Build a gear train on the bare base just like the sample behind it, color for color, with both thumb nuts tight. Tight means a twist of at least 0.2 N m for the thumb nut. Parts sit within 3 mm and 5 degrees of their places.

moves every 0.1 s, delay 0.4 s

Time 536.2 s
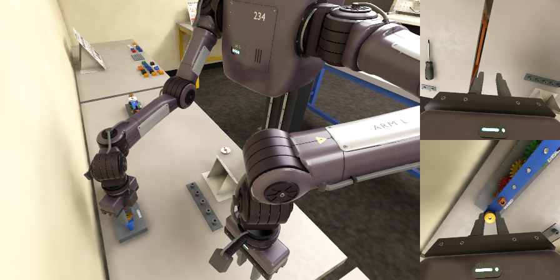C537 R438659357499600501544499590024e477592435 L520628305499600500440500580028e590537309

R501499502500536500500
R501499502500523500500
R501499502500514500500
R500499502500518500500
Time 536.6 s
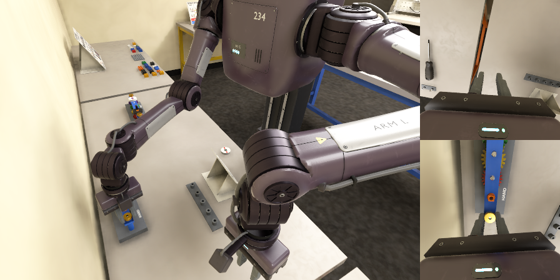C537 R438659357500600501583499556024e480594436 L520629305499600500440500580028e590537309

R500499502500515500500
R500499502500508500500
R500499502500504500500
hold
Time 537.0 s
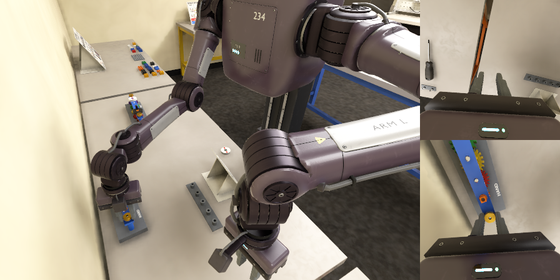C537 R438659357501600501598499518024e483595436 L520628305499600500440500580028e590537309

hold
R500499502500500500514
hold
hold
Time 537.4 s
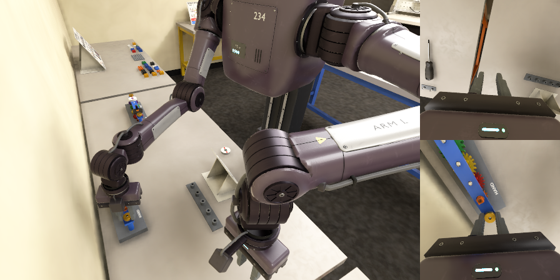C537 R438659357501600501600499509024e483596436 L520628305499600500440500580028e590537309

hold
R501499501
hold
hold
hold
